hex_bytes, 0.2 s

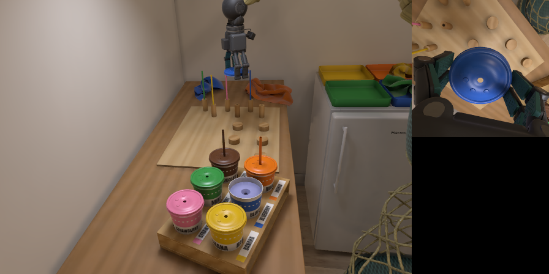R 86 369 1124, 0 100 0, 26 0 -97, 93. Camera 1438, -4 49 87, 100 8 0

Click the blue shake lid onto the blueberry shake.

74CA087C8800800800412
